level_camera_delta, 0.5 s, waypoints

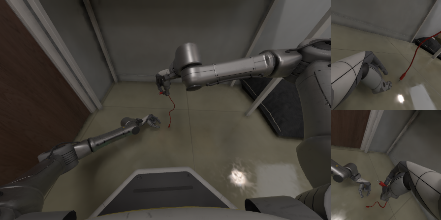R -10 367 444, -3 100 -2, -61 0 79, 0, tips 18 42 122, 19 63 124, 7 48 70, -11 46 62. L -50 711 489, 79 60 -15, -15 -4 -99, 11, tips 15 -31 133, 17 -70 135, 7 -47 80, -11 -44 71. Base. Head -3 48. Camera 754, 0 75 67, 100 0 0

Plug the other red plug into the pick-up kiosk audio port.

R500500500t500506497i500495498r500500500 L551493502493500509503t499502501i499499501m500500501r500501501 B500500500
